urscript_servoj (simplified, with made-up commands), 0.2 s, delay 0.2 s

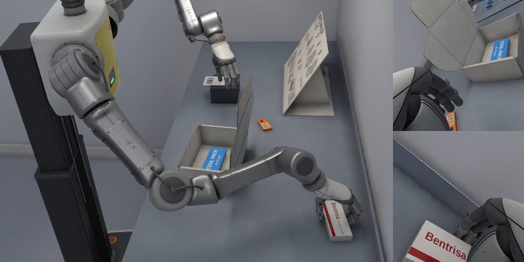R joints 33 32 -27 76 21 -60 36, 760 -350 18, 3 -1 -100, 99 -12 3, 55, tips 13 14 134, 25 84 135, 7 87 135, -11 88 132. L joints 90 85 -126 134 55 -6 16, 481 247 153, 4 -9 -100, -40 91 -10, 69, tips 12 -8 134, 25 -94 136, 6 -94 135, -11 -94 132. Torso joints 831. Base. Camera 441 -1309 988, -4 83 -56, 100 0 -8
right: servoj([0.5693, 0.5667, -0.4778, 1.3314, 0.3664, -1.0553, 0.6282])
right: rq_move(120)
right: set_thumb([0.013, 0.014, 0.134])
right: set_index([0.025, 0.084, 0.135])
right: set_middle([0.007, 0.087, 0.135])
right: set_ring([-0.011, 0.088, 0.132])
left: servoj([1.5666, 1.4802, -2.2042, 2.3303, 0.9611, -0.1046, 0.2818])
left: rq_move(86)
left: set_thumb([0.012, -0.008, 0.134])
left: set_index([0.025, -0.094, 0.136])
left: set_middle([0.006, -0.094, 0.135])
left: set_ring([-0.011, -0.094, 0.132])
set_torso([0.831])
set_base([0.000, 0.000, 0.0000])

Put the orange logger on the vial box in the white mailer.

right: servoj([0.5780, 0.5634, -0.4793, 1.3132, 0.3697, -1.0473, 0.6234])
right: rq_move(159)
right: set_thumb([0.013, 0.031, 0.132])
right: set_index([0.024, 0.077, 0.135])
right: set_middle([0.007, 0.085, 0.135])
right: set_ring([-0.011, 0.086, 0.132])
left: servoj([1.5671, 1.4793, -2.2047, 2.3294, 0.9619, -0.1040, 0.2816])
left: rq_move(85)
left: set_thumb([0.011, -0.008, 0.134])
left: set_index([0.025, -0.094, 0.135])
set_base([0.000, 0.000, 0.0005])
